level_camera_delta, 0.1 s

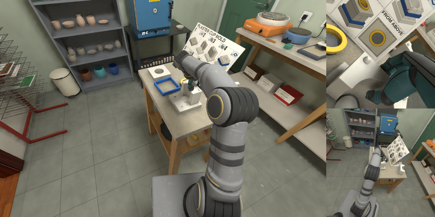R 165 484 561, -5 100 -1, 91 5 40, 31, tips 13 17 104, 18 61 105, 3 61 105. Base. Head -5 49. Camera 580, 0 76 65, 100 0 0

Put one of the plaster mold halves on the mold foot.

R500500500500500500518t500491500i500510500m500509500 B500500500 E500500
